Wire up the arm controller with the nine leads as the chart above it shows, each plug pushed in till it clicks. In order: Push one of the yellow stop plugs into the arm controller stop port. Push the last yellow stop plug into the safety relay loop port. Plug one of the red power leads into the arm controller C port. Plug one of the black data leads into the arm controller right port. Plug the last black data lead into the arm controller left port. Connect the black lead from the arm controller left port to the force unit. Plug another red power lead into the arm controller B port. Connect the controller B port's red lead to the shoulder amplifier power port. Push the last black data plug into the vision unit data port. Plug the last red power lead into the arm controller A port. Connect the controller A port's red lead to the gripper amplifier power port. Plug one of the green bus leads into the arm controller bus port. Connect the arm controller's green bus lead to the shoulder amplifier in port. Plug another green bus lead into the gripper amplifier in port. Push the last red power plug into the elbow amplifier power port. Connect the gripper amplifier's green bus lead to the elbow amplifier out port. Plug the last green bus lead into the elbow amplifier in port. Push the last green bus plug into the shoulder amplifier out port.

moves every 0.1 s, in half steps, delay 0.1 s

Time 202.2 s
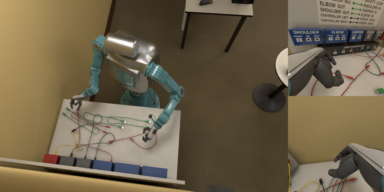C567 R347897393469558424407500538017t515524625i515570625m507543574e379906482 L479909340430572507510500600012t517472606i518434608m506457574e548899422

B504494470
B506491454
B507488443
B508486436
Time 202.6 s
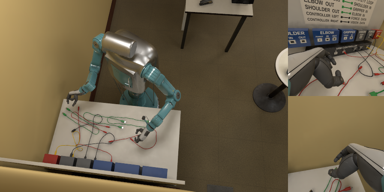C567 R333897408460558429413500550017t515524625i515570625m507543574e376906492 L457909339432571516523500597012t517472606i518434608m506457574e536899412

B508486435
B508488441
B506490451
B504493464
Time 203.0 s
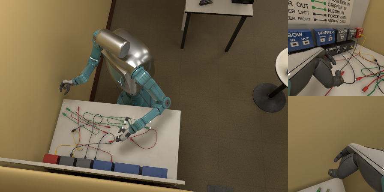C567 R316897433448558438423500564017t515524625i515570625m507543574e374906508 L426909343436572528540500592012t517472606i518434608m506457574e516899400

B502496480
hold
hold
hold
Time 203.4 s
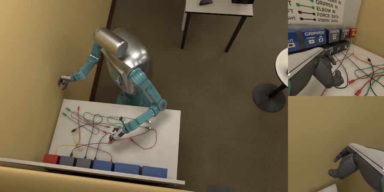C567 R314897438445558440426500567017t515524625i515570625m507543574e374906511 L420909344437571530543500590012t517472606i518434608m506457574e513899398

hold
hold
hold
hold
L522508492499504497500
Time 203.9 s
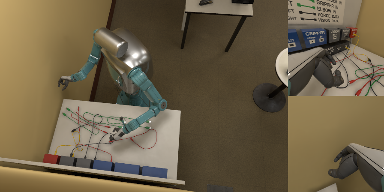C567 R314897438445558440426500567017t515524625i515570625m507543574e374906511 L420909344437571530543500590012t517472606i518434608m506457574e513899398

L543516485497508497500
L567526476497512495500
L584532471496516492500
L593538468495518490500
